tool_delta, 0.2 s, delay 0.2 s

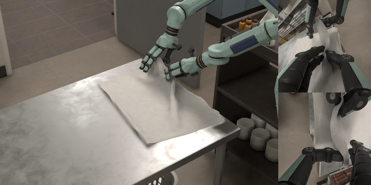R 91 1171 1901, -31 92 -22, -76 -38 -53, 35, tips 0 33 129, 15 91 178, -15 91 178. L 139 1148 1797, -69 62 37, 71 48 51, 0, tips 0 6 177, 15 -7 179, -15 -5 179. Camera 1191, 0 57 82, 100 0 0

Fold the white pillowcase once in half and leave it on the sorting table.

R511515495498514499499t500500499i500500500m500499500 L498495502t500476486i500520489m500520490
